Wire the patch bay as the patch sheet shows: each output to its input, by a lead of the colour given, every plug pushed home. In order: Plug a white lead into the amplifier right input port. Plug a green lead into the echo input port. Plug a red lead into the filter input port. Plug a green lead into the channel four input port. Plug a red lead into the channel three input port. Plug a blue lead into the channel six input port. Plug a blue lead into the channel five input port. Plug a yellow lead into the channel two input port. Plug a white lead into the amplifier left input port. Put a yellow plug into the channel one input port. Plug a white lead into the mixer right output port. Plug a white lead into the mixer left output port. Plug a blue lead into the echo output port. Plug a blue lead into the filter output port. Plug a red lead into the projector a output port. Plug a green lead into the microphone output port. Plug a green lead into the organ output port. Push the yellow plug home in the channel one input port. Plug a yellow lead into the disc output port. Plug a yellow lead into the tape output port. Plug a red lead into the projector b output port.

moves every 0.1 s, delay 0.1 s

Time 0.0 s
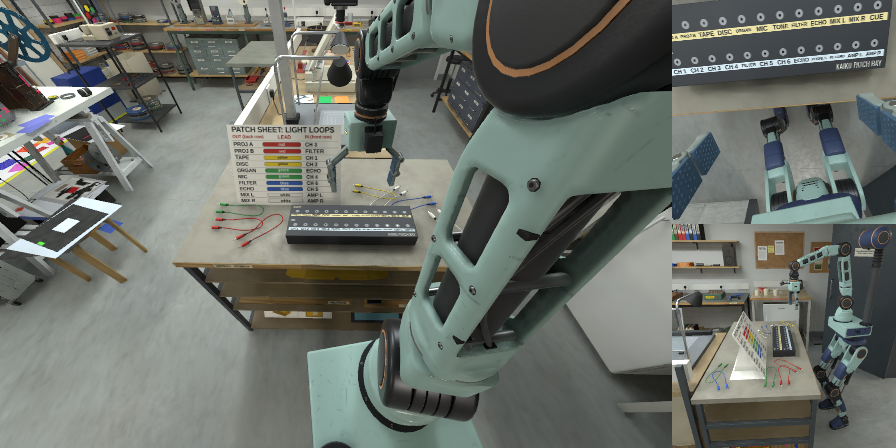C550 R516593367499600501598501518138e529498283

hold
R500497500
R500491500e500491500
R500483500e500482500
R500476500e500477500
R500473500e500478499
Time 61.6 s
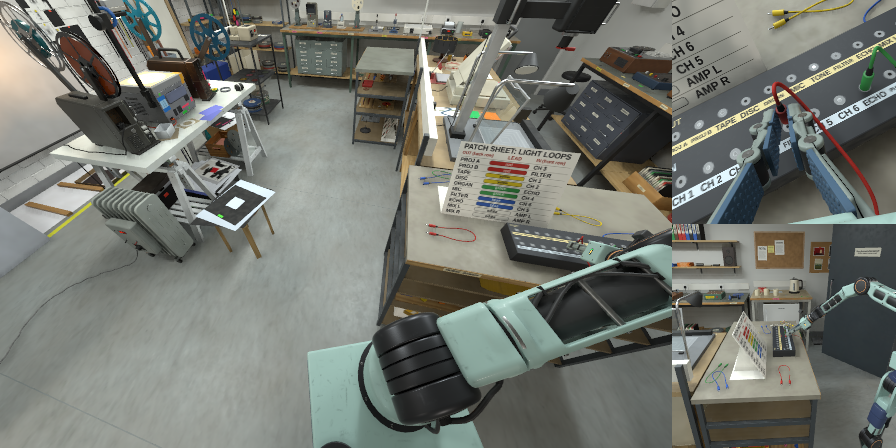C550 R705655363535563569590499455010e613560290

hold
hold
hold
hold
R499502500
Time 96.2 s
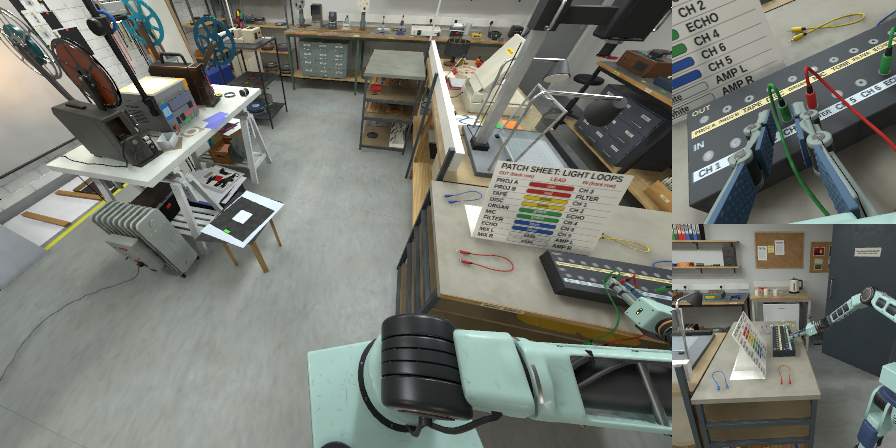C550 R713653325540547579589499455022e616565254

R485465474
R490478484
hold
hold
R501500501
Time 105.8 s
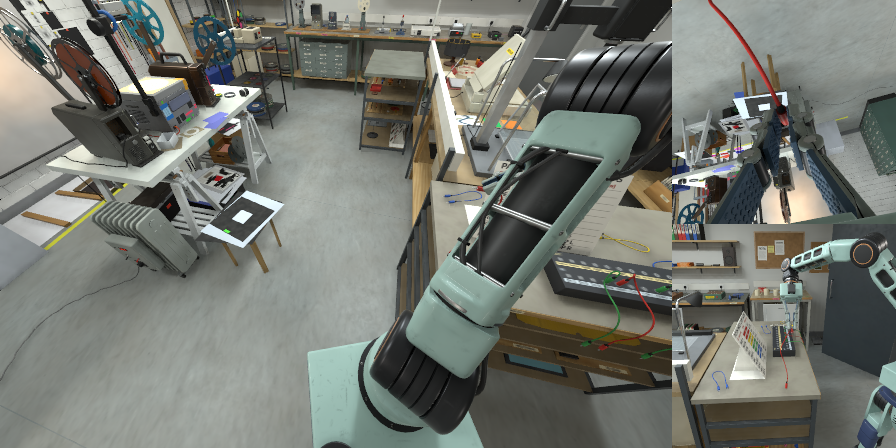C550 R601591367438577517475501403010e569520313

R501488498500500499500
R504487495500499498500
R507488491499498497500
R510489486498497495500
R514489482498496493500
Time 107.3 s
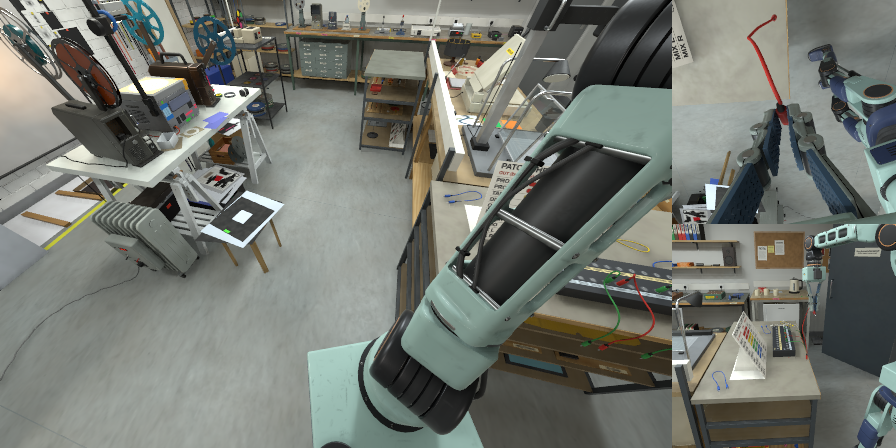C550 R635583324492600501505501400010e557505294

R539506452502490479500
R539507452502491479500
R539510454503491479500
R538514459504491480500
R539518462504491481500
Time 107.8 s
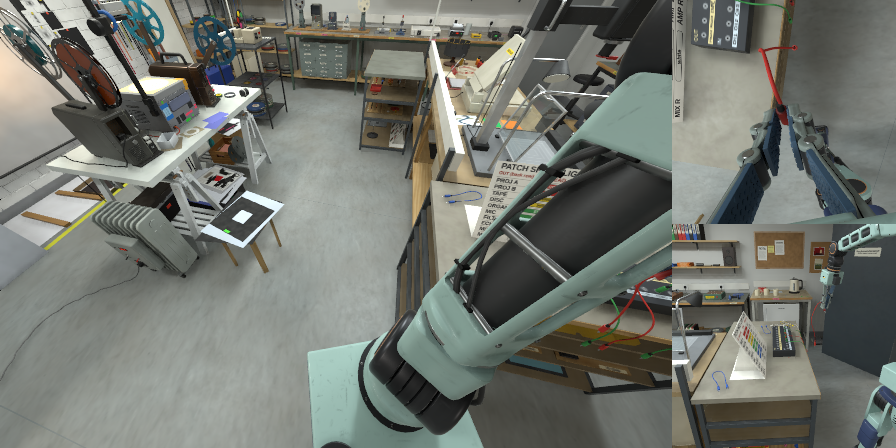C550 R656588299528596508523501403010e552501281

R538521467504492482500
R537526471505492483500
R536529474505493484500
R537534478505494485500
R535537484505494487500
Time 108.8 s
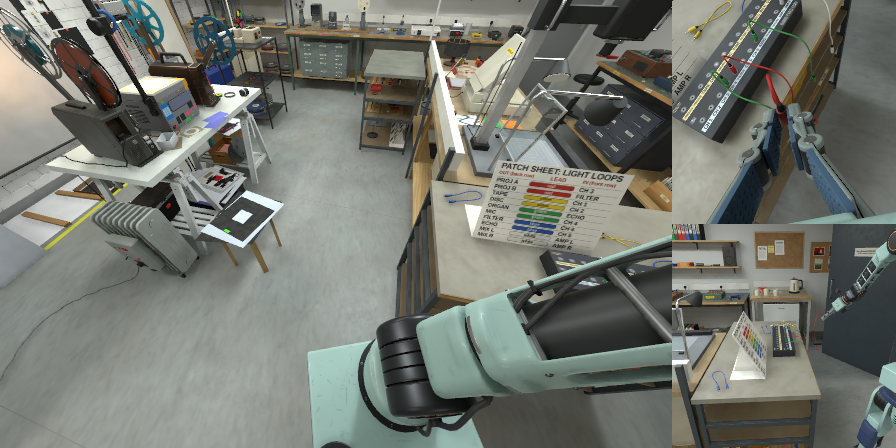C550 R692621283562570535550499413010e585515267

R520527528503491496500
R518524534502490497500
R515521541502489498500
R513517544501489498500
R511515546501488499500
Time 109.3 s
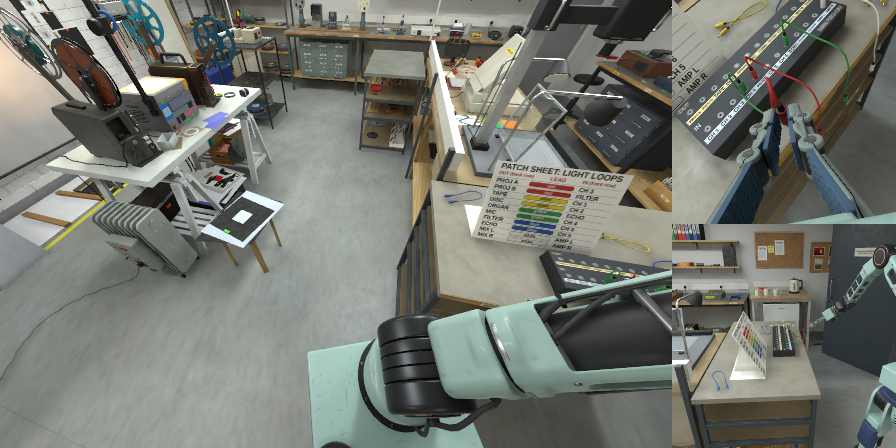C550 R702634300558565549565499424010e598529269

R509515546501488500500
R508515543501488500500
R508516539501488500500
R507517534500489500500
R506517528500490499500
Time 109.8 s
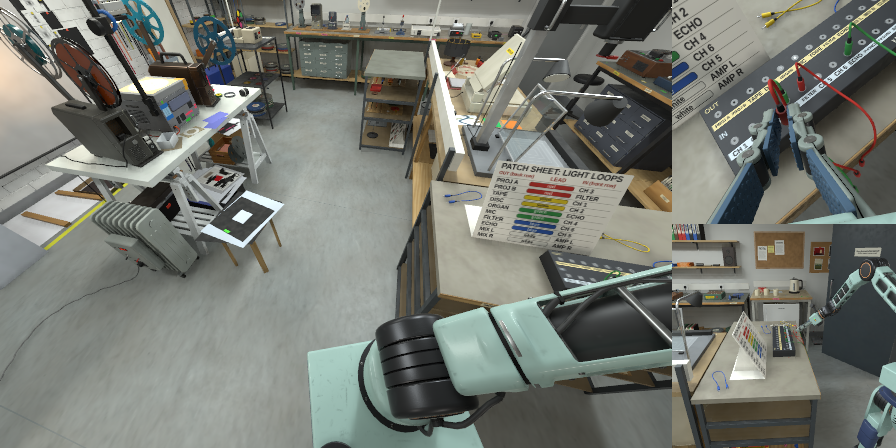C550 R706642322545565562581500441010e607542276

R505516525501491499500
R504514519501493500500
R503513514500494500500
R502512510500495499500
R501512507500497499500
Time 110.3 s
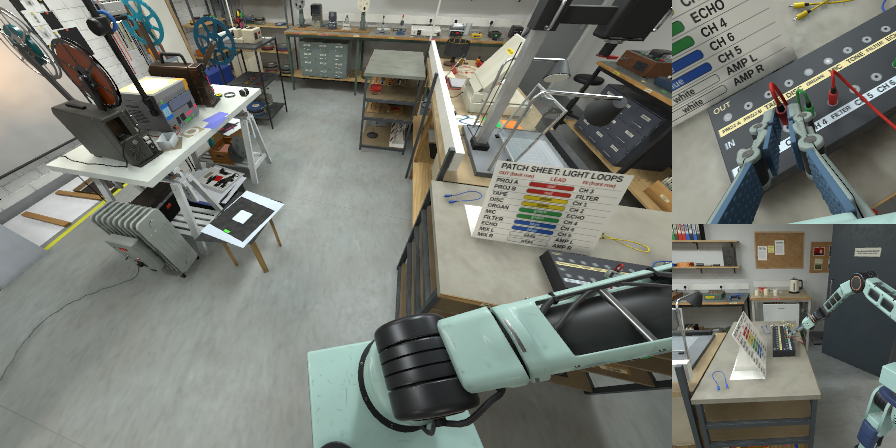C550 R708650333536564568589500454010e613554279

R501509504
R500507502500499500500
R500504500
R500503499
hold
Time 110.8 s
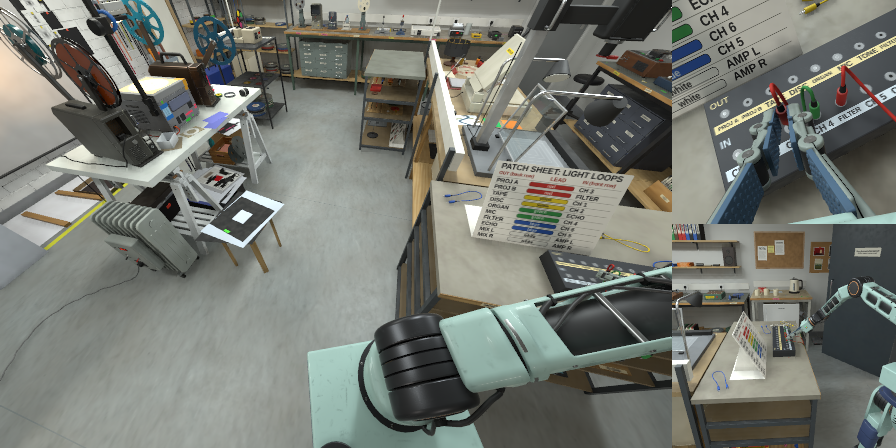C550 R709655335534564569590499456010e614558280

hold
hold
hold
hold
hold
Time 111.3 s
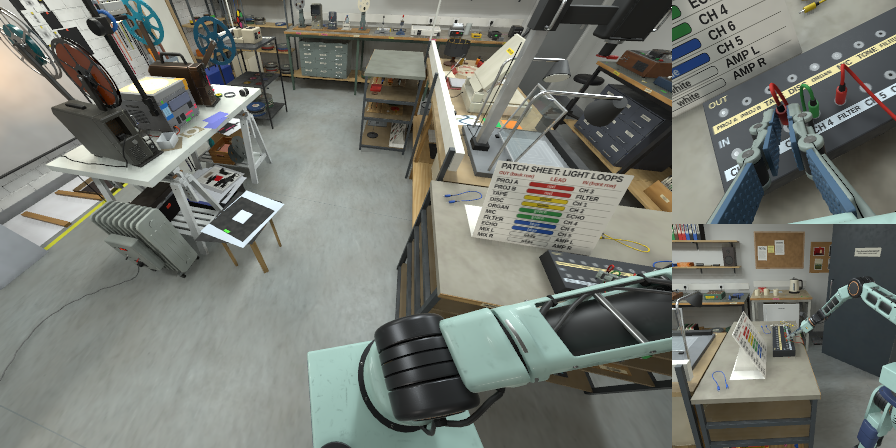C550 R709655335534564569590499456010e614558280

hold
R500504500502500499500
R500507500504500498500
R500508499
R500506499
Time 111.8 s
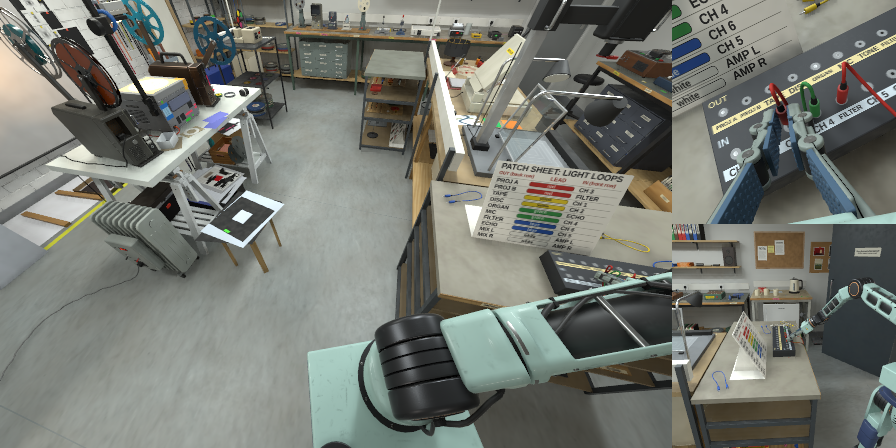C550 R709657335535561571590499456010e615560277

R500504500
R500503500500500500500
hold
hold
hold
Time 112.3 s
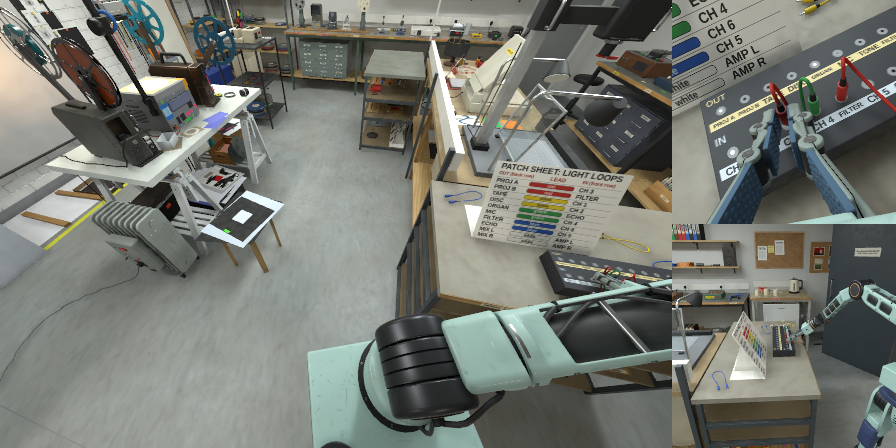C550 R709658335535561571590499456010e615560277

R500507500
R499512500
R499514500
R499515499
hold
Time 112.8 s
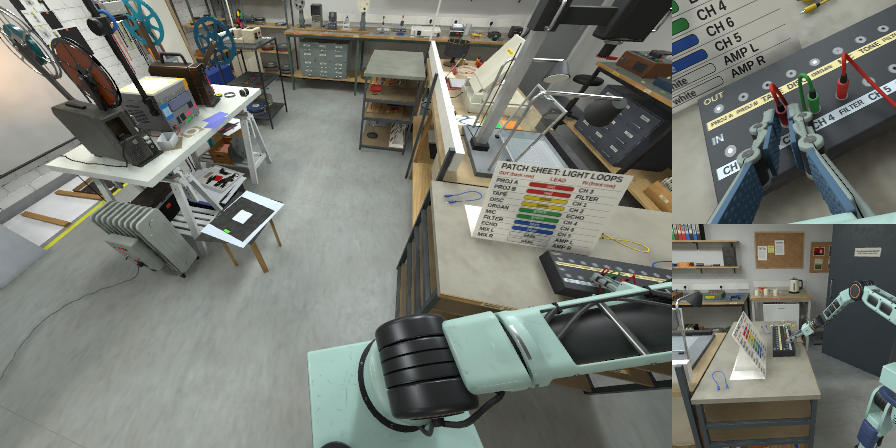C549 R709660335536560572590499456010e616563276

R500511499
hold
hold
hold
hold
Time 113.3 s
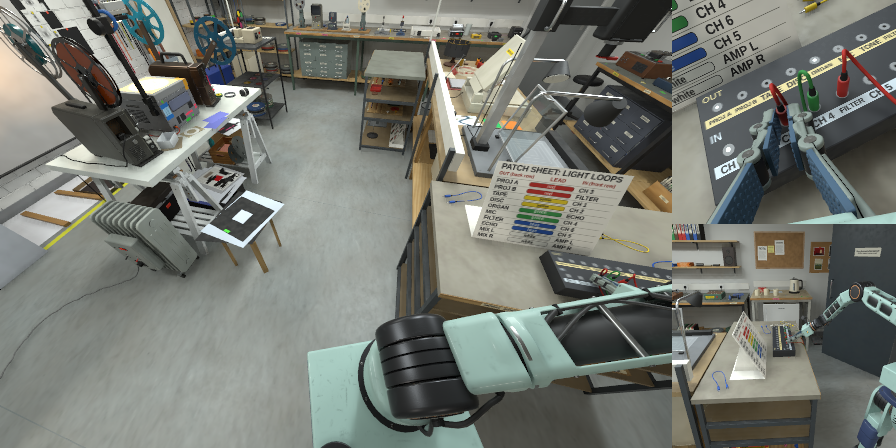C549 R709660335536559572590499456010e617563276

hold
R499506500
R500502500
hold
R500502500499500501514
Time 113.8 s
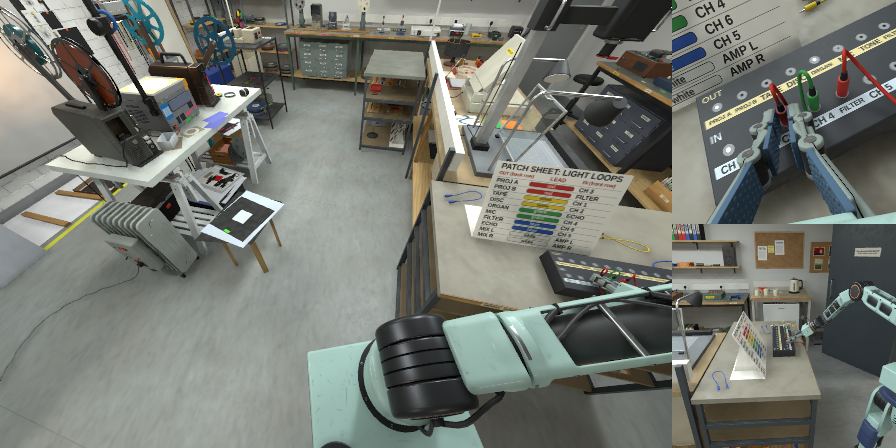C550 R709660335536560571590499456010e616562277

R500502500499500500511
R500501500
hold
R500499498
R496492492
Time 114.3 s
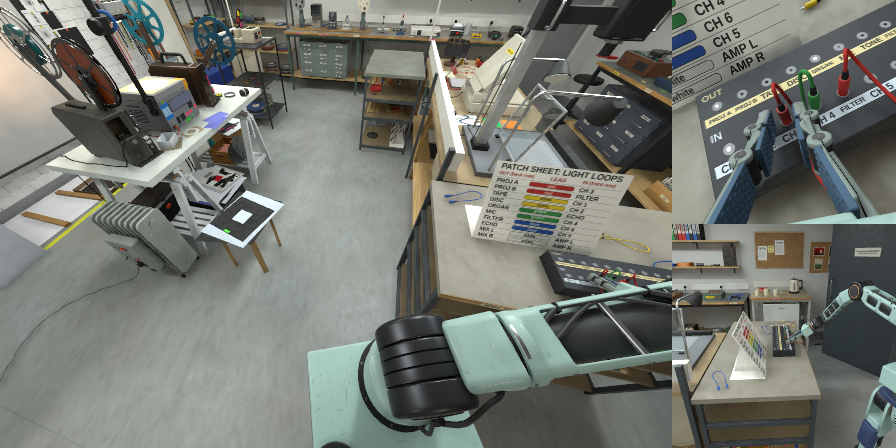C550 R708660335536561571590499456021e616562277

R492483484
R489475478
R487471475
R486468473
R485467472
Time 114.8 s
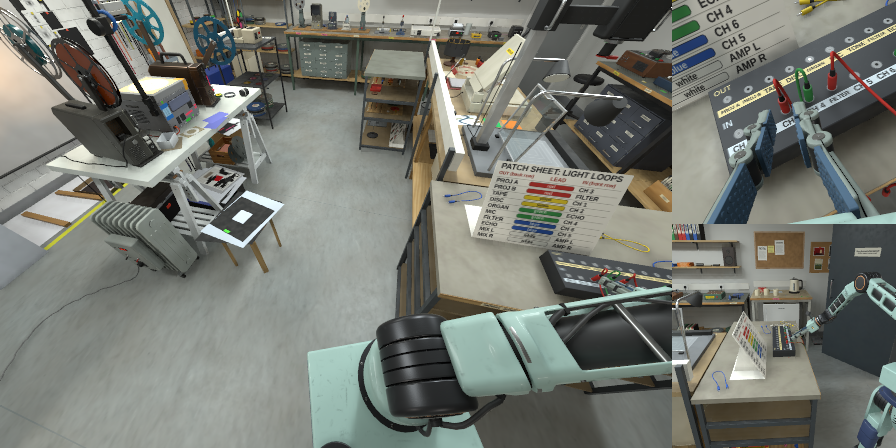C550 R703649324536561571590498456022e610547270

R490479481
R496494494
hold
hold
hold
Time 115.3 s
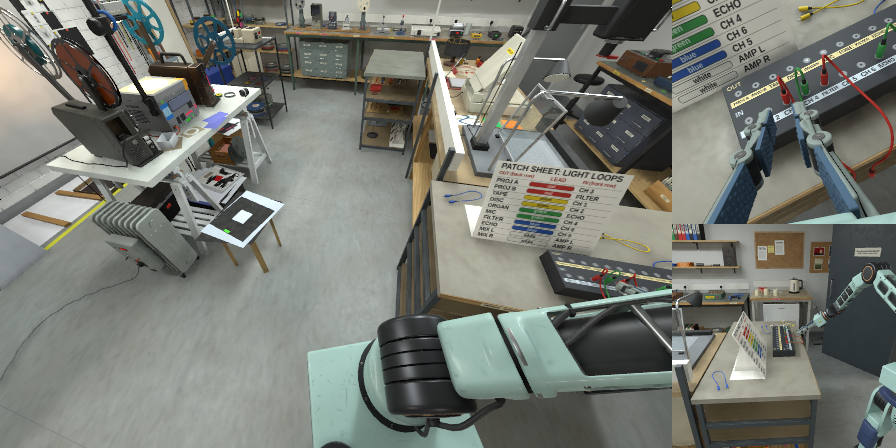C550 R700642318536561571590499456021e608542268

hold
hold
hold
hold
hold
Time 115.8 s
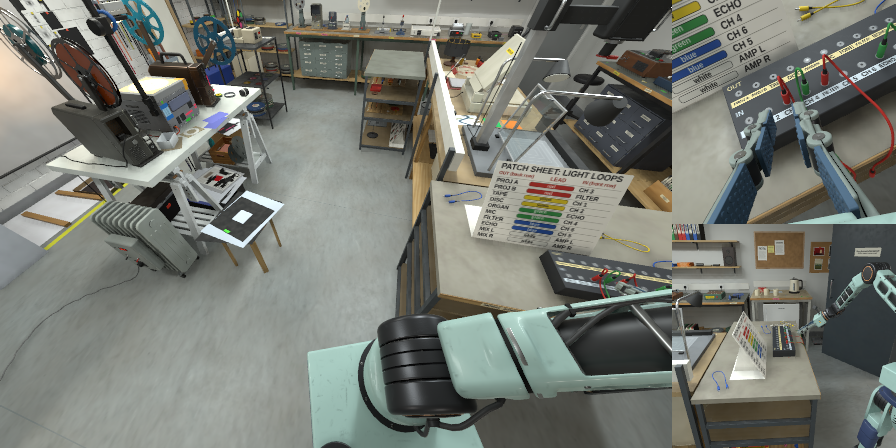C550 R700642318536561571590499456022e608542268

hold
R477500492
R454500484
R445498480
R444499481
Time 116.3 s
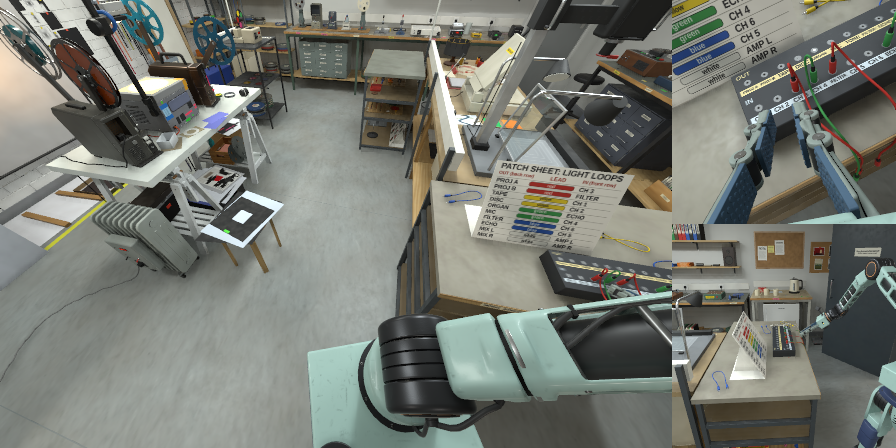C550 R688642314536561571590498456022e602532263

R445500482
R445500482501499501500
R446500483
R445501482500499501500
R444501482
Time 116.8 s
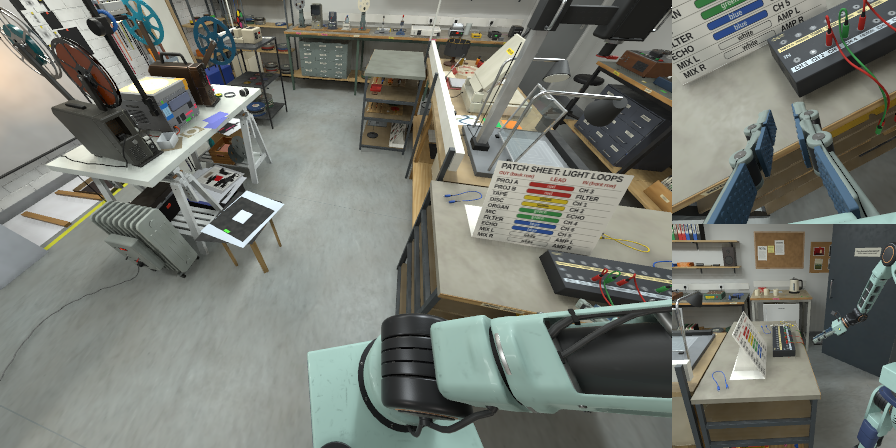C550 R658642304536560571589499455022e590521257

R444500481
R444500482
R448500483
R466500489
hold
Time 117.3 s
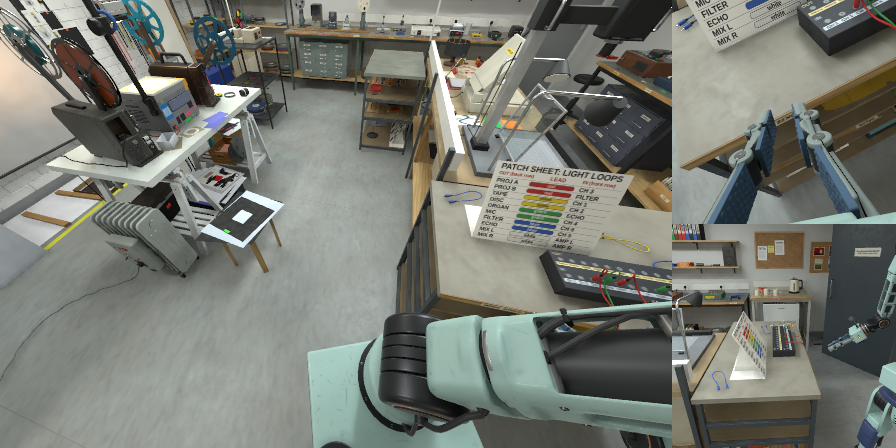C550 R630642294536561571589499455022e581514253

hold
hold
R499500500 B501501500
B503504500
B508511500
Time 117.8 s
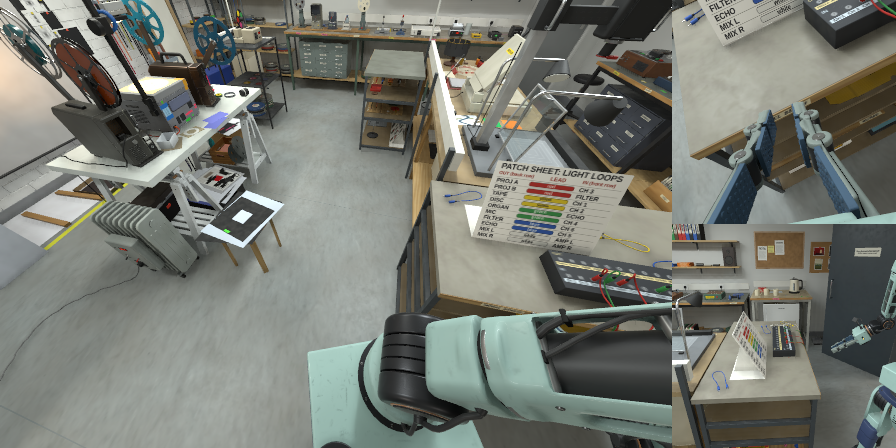C550 R629642294535561571590499456022e581514253

B514518500
B519525500
B522529500
B524532500
B525533500
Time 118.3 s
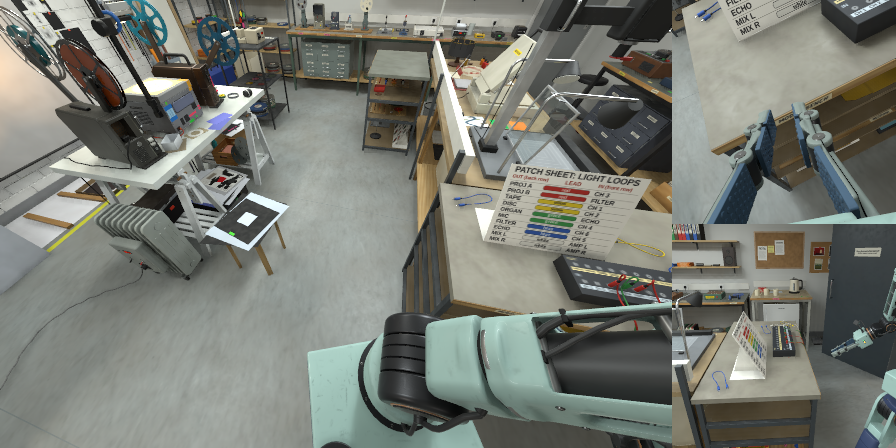C550 R629642294535561571590499456022e579514254

B524531500
B521527500
B518522500
B513517500
B506509500
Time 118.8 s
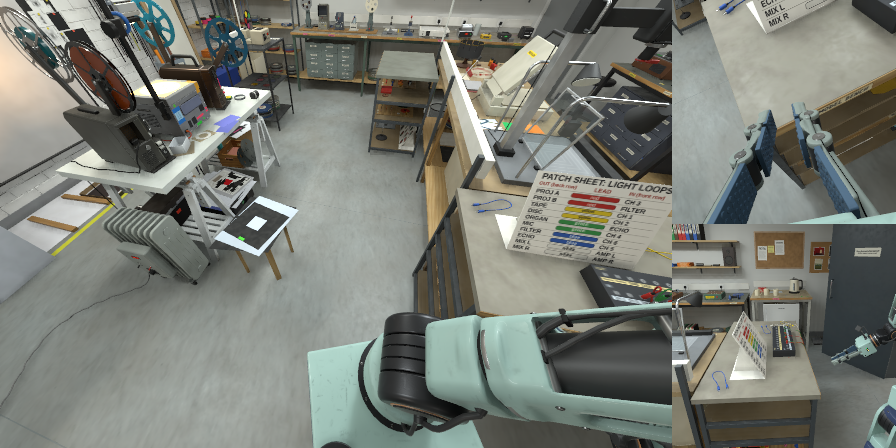C550 R629642294536561571590499456022e581514253

B503502500
B506497500
B513495500
B521493500
B529491500
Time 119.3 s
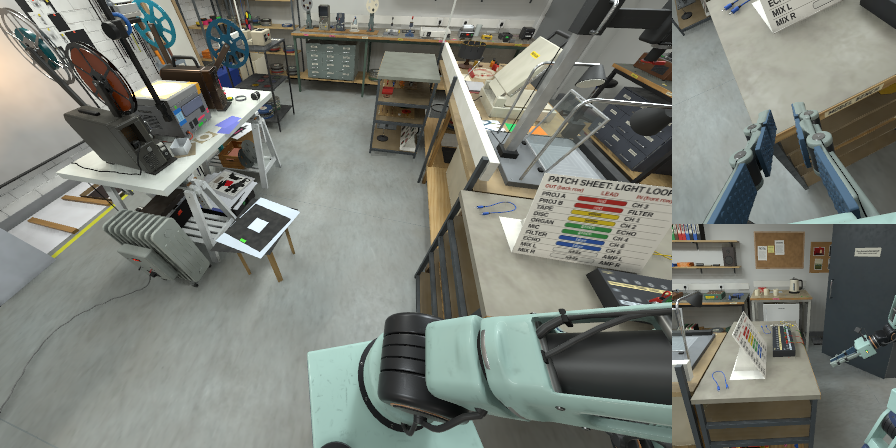C550 R629642294535561571590499456022e582514255

B536489500
B543487501
B548486501
B552484500
B556483500
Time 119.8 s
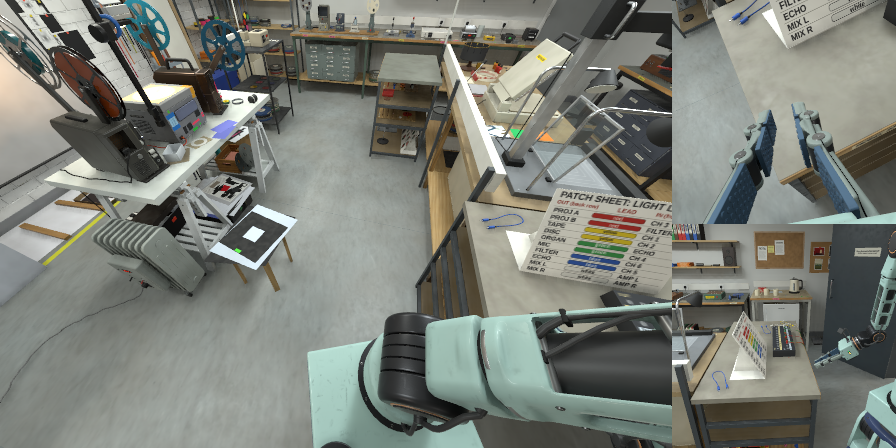C550 R629642294535561571590499456022e582514256

B560481500
B563480500
B565480500
B567479500
B568479500
